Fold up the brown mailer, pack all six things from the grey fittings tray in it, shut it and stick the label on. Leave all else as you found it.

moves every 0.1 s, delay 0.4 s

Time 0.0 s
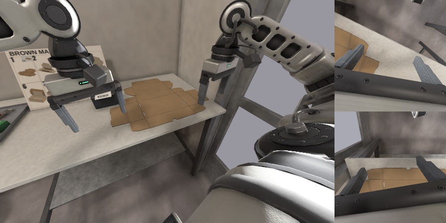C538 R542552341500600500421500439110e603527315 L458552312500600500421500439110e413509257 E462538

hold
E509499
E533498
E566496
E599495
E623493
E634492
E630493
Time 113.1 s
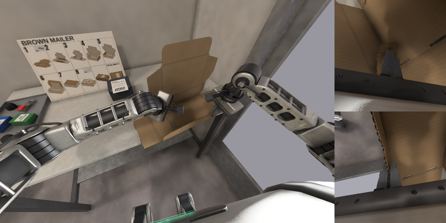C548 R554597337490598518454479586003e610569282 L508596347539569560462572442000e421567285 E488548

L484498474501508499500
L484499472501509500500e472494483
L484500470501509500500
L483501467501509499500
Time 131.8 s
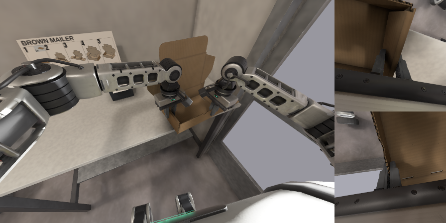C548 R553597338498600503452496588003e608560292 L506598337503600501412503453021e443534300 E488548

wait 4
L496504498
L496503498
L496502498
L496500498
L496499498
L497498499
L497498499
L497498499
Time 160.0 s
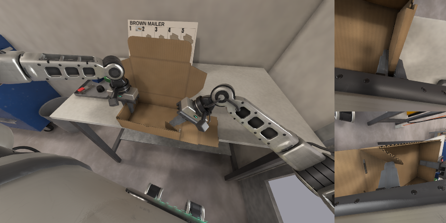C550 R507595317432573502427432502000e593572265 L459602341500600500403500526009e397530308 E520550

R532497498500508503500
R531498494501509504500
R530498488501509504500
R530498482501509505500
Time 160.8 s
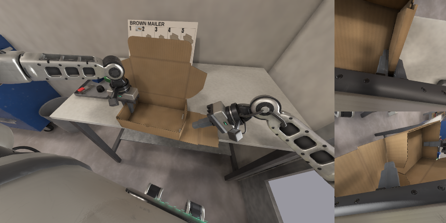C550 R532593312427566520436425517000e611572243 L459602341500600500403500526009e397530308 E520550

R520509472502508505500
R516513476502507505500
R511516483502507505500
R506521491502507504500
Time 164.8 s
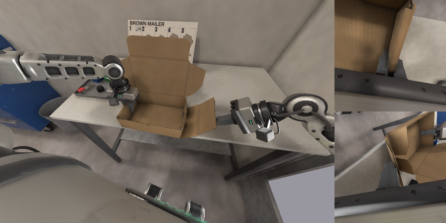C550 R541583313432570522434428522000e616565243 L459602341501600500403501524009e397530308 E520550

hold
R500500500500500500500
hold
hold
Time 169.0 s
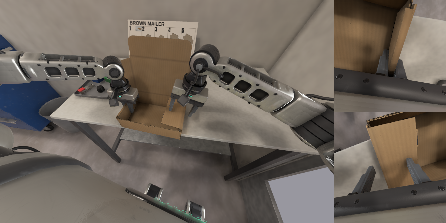C550 R515589326482598504405481524070e584549284 L459602341500600501403500525009e397530308 E520550

R501513500499500497494
R500513500499500497500
R500511499499500497492
R501510499499500496500
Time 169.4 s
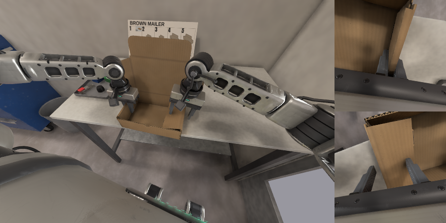C550 R516594327486599504404485524067e582551284 L459602341500600501403500525009e397530308 E520550

R504509499499500496493 L500499500
R504508499499500496500
R504507499499500496493
R503507499499500496500
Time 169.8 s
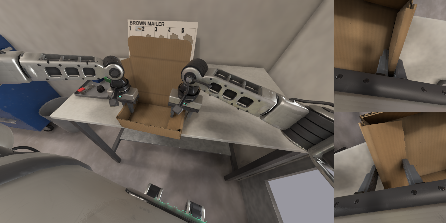C550 R516598327490599502404490524053e580552285 L459602341500600501403500525009e397530308 E520550

R502506500499500496494
R502506500499500496500e494503501
R503504499499500497493
R503503499
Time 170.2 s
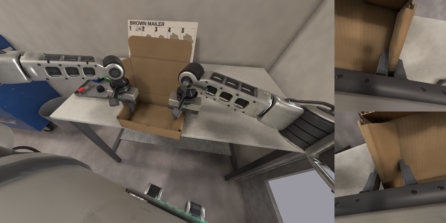C550 R517601326496600501403495524040e579552285 L459602341500600501403500525009e397530308 E520550

R504501499500501499493
R504501499
R505501499500500498490
R505502499
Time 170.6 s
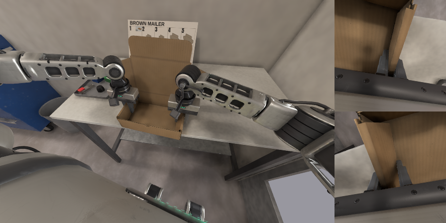C550 R518603326499600500403499524028e578552285 L459602341500600501403500525009e397530308 E520550

R505502499
hold
hold
R503502500499500498490
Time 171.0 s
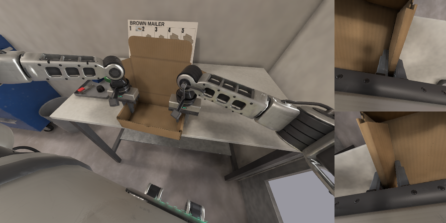C550 R518602326499600500403499525021e579553285 L459602341500600501403500525009e397530308 E520550

hold
R503503500
hold
R502502500500500498500
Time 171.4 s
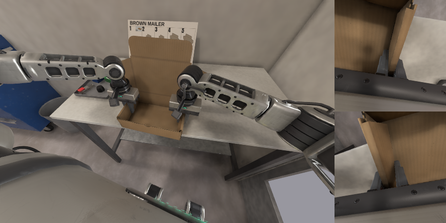C550 R519602326499600500403499525016e579553285 L459602341500600501403500525009e397530309 E520550

R502502500500500498493
hold
hold
hold
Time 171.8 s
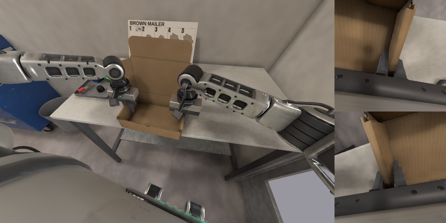C550 R519602326499600500403499525014e579552285 L459602341500600501403500525009e397530309 E520550

R501502500500500500495
R501502500500500500495
R501502500500500500495
hold
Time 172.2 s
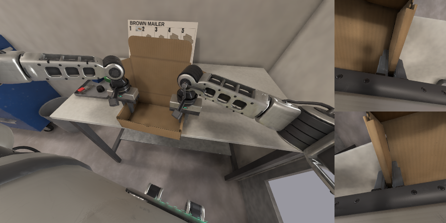C550 R520602326500600500403500525009e579552285 L459602341500600501403500525009e397530308 E520550

hold
R501503500
R501505500
R501507500
R501509500
R501510500500500499500
R500511499
hold
R500511500
hold
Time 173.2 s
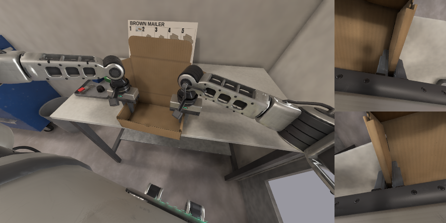C550 R520603326499600500403499525009e579552285 L459602341500600501403500525009e397530309 E520550

hold
R501508500
R500505500
R500503500
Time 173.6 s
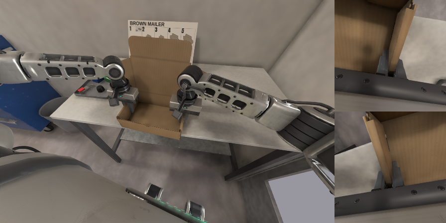C550 R520603326500600500403500525009e579552285 L459602341500600501403500525009e397530309 E520550

R500502500500500500515
R500501500
hold
R499498500500500500497
R499499500500500500506
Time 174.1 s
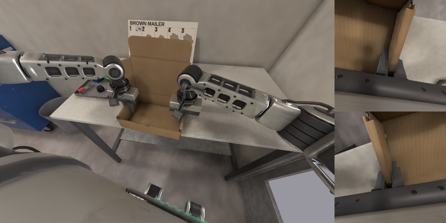C550 R520603326500600500403500525009e579552285 L459602341500600501403500525009e397530308 E520550

hold
R500500500
hold
hold
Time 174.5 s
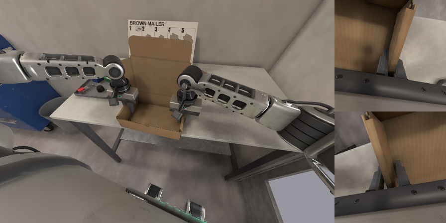C550 R519603325500600500403500525024e579552285 L459602341500600500403500526009e397530308 E520550

hold
hold
hold
R500493500
R500484500
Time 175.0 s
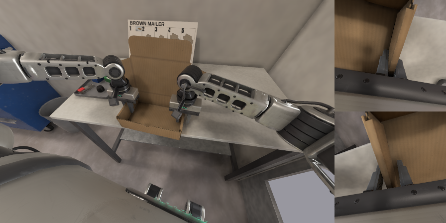C550 R519603325500600500403500525030e579552285 L459602341500600500403500526009e397530308 E520550

R499476500
R499473499
R500471500
R500471499e502478504 L500499500
R499474499
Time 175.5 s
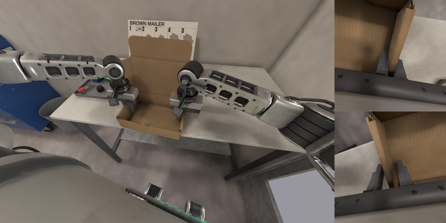C550 R519597325500600500403500525030e579549286 L459602341500600500403500525009e397530308 E520550

R501477499e504478502 L500500501
R506483497500500501500e511479499 L499500502500499500500
R513486495501500502500 L497499503
R522488490501500504500 L494499506500497500500
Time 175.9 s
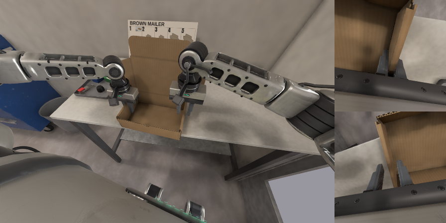C550 R519585325500600500403500525030e579542287 L459602341500600500403500526009e397530309 E520550

R531489487501500505500 L491500509500496500500
R539491482501500506500 L490500510500496499500
R542491478501500508500 L489500512500495500500
R542492477501500508500 L488500513500494500500
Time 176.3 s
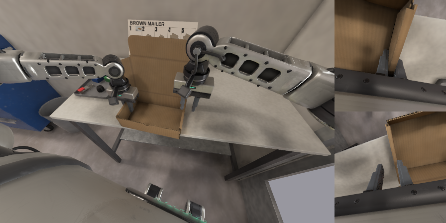C550 R524578323497600501403497524030e587535285 L458602343500600500403500524009e397530308 E520550

R540495477502500508500 L487500513500494500500
R536496478502500507500 L487500513501495500500
R532496479501500507500 L487499512501495500500
R531496478501500507500 L489499511500495500500
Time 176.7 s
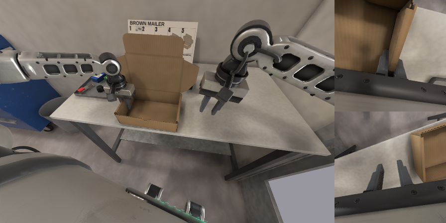C550 R542574314486599504404486524030e606537272 L453602348500600500401500516009e396530307 E520550

R530496476502501508500 L491499509500496499500
R530496474502501509500 L494499506500497499500
R530495473502501510500 L496500504
R529495474502502509500 L498500503
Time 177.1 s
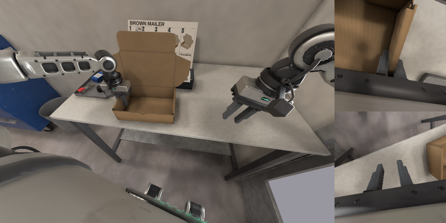C550 R556572304476597507406475524030e620539253 L448602353500600500400500508009e395530306 E520550

R525496477502502508500
R515498486501501505500
hold
L500500500
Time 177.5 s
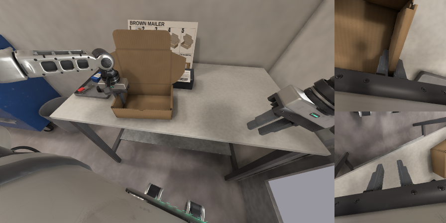C550 R569570293463592511411461525030e628539230 L446602355500600500400500506009e395530306 E520550

hold
hold
hold
R508499492501501503500 L500500500500500500514
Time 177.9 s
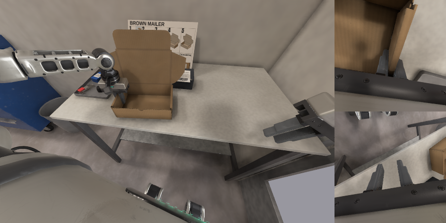C550 R572570290459590512413457525030e629538222 L446602355500600500400500506009e395530306 E520550

R516498485502501505500 L500500500500500500518
R516498484502501505500
R511499490501501504500 L500500500500500500508
R505499496 L500500500
L500497500
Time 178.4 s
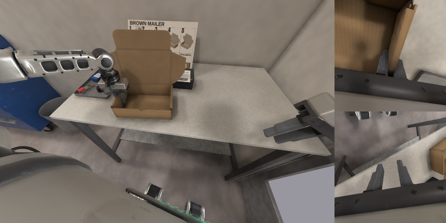C550 R575569287457589513415455526030e629536214 L446602355500600500400500506025e395530306 E520550

L500489501
R500500500 L500481502500500500503
L500474501
L501470500e498490497
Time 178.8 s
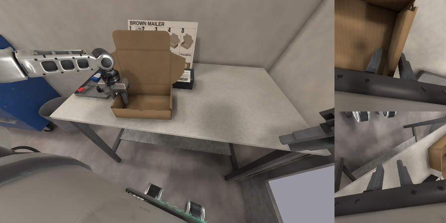C550 R579569284453587515417450525030e629534209 L446602355500600500400500506035e395530306 E520550

L501469500
L500471500500500500504
L499475500
L498479499500500500505
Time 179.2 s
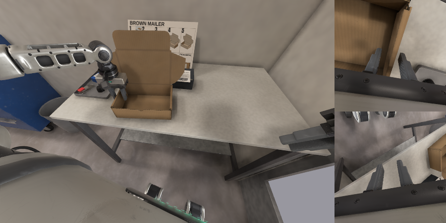C550 R579569284453587515417451526030e629534209 L446593355500600500400500506038e394528305 E520550

L493483496502499500500
L487485492503499500505
L481486489504499500500
L477487488505499500504
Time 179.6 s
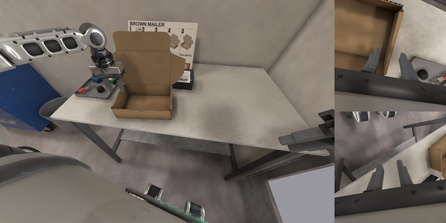C550 R579570284453587515417451526030e629534209 L446582355500600501400500506047e394526305 E520550

L473487487506499500500
L470487485507499500505
L470488485507499500500
L471489486507499500504e486513465
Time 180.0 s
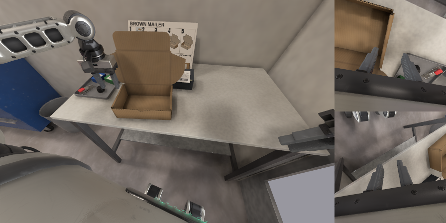C550 R579570284453587515417451526030e629534209 L439575352500600506400500505056e387527296 E520550

L473491487506499500500
L476493488505500500505
L481495490504500500500
L487497492503499500500
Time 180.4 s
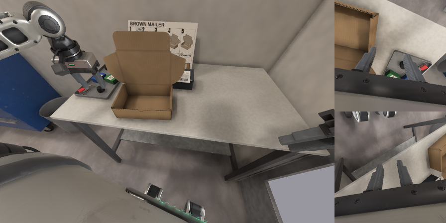C550 R579569284453587515417451526030e629535209 L427570346500599516400500503065e380530281 E520550

L493498496
hold
L500500501500500500500
hold
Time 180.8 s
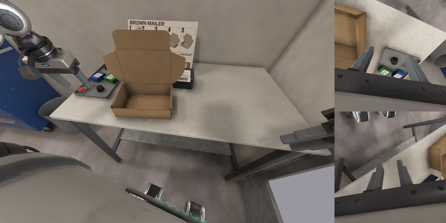C550 R579568284453587515417450526030e629534209 L417566341501597523400500502070e378533270 E520550

E503500
E519497
E548491
E582485
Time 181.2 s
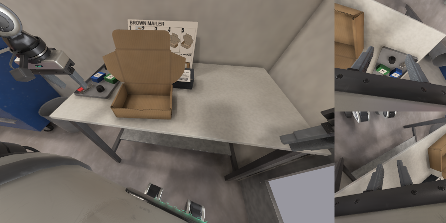C550 R579568284453587515417451526030e629534209 L416566341501597524400500502070e377533270 E520550

E609479
E620477
E614478
E590483
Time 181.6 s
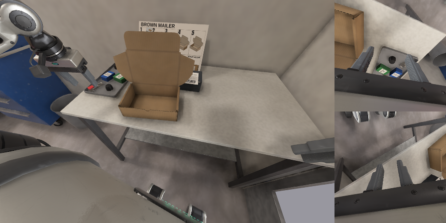C548 R585569271456587522422451538030e623534189 L434566352504597524402500518070e385533289 E529548

E555490
hold
hold
hold
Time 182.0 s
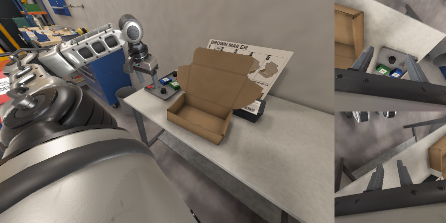C543 R592570227471587540449451570030e588536137 L497567369515597519421500561070e423535336 E557543

hold
hold
hold
B500500502
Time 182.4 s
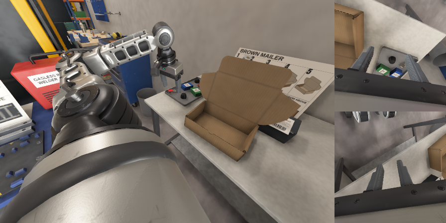C542 R591571218475587543455451575030e579536129 L509568369517597518427500568070e433535343 E562542

B500500510
B500500525
L498500500 B500500542
R500500501 B500500556
B500500565
R500500501 B500500569
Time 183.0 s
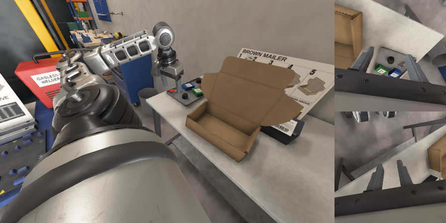C542 R591571218475587543455450575030e578536129 L509568369517597518427500568070e433535343 E562542

B500500568
B500500562
B500500552
L500500500 B500500538
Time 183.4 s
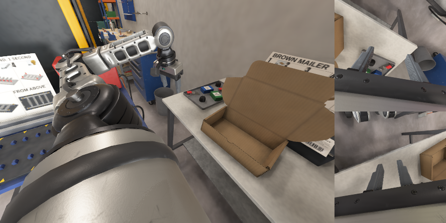C542 R591571219475587543455451575030e579536129 L508568369517597518427500568070e432535342 E562542

R500500499 B500500522
L501500500
R500500499
hold
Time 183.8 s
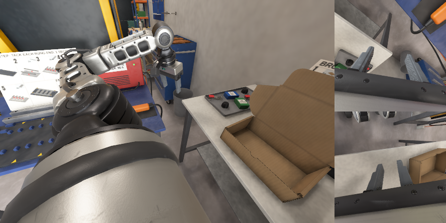C542 R591571219475587543455451575030e579536129 L509568369517597518427500568070e432535342 E562542

hold
hold
B500500504
B500500517
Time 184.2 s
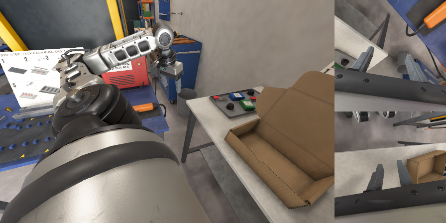C542 R591571218475587543455451575030e579536129 L509568369517597518427500568070e433535343 E562542

B500500535
R500500501 L499500501 B500500551
L498500500 B500500559
R500500501 L499500500 B500500558
B500500550
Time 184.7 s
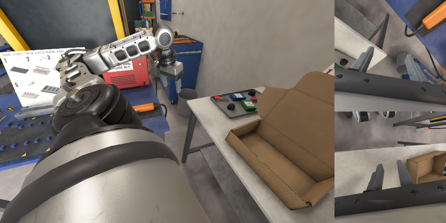C542 R591571218475587543455450575030e580536131 L509568369517597518427500568070e430535342 E562542

B500500536
R500500499 B501500517
L501500499 B507500503
B521500498
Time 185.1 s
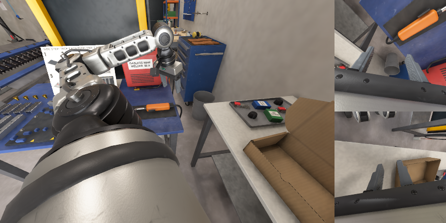C542 R591571219475587543455451575030e581536131 L508568369517597518427500568070e430535341 E562542

B537500499
L503501502 B549500500
B555500501
B556500501
